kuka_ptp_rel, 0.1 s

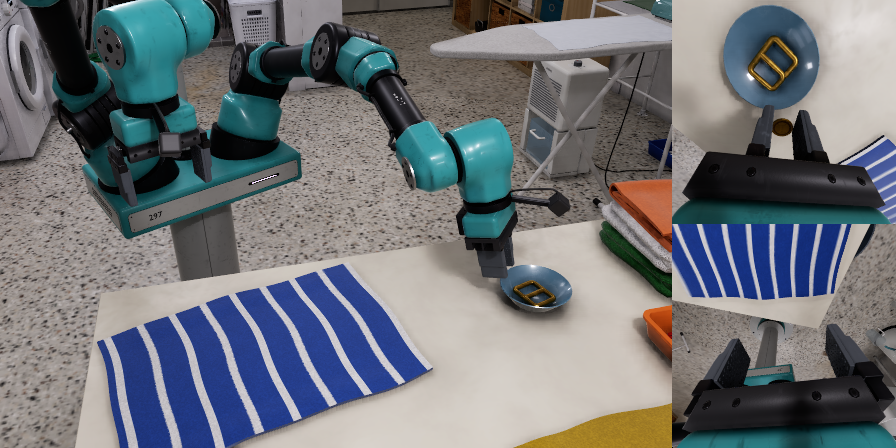R joints -9 28 84 -21 72 17, 649 -281 1126, 0 0 -100, 0 -100 0, 94. L joints -13 69 40 -31 64 48, 887 134 941, 25 9 -96, 42 -91 2, 26. Camera 1377 -511 1513, -69 48 -54, 58 81 -2

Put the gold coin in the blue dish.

L: PTP_REL {A1 0.54, A2 0.00, A3 -0.28, A4 0.19, A5 -1.62, A6 -4.09}
L: GRIP(23.2)
